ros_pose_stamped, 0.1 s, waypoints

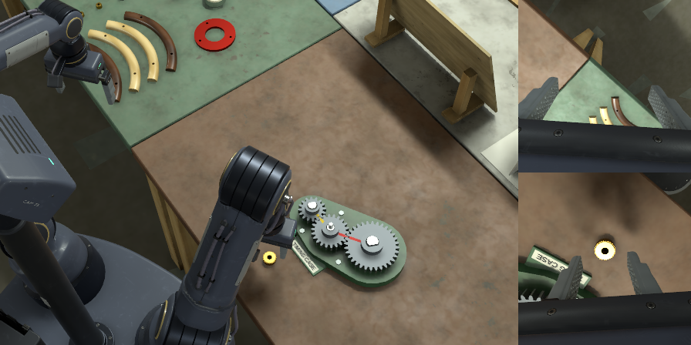R 344 -178 57, 0 0 -100, -26 96 1, 53. L 383 301 250, 0 0 -100, -26 97 0, 108. Camera -258 -590 1569, 43 30 -85, 53 -85 -4
right_pose: {position: {x: 0.3444, y: -0.1778, z: 0.0569}, orientation: {x: 0.133, y: -0.991, z: -0.002, w: 0.001}}
right_gripper: {position: 0.0527}
left_pose: {position: {x: 0.3828, y: 0.3007, z: 0.2502}, orientation: {x: 0.132, y: -0.991, z: 0.001, w: 0.002}}
left_gripper: {position: 0.1079}

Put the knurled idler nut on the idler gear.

right_pose: {position: {x: 0.3450, y: -0.1775, z: 0.0407}, orientation: {x: 0.129, y: -0.992, z: -0.002, w: 0.001}}
right_gripper: {position: 0.0521}
left_pose: {position: {x: 0.3829, y: 0.3000, z: 0.2504}, orientation: {x: 0.137, y: -0.991, z: 0.000, w: 0.002}}
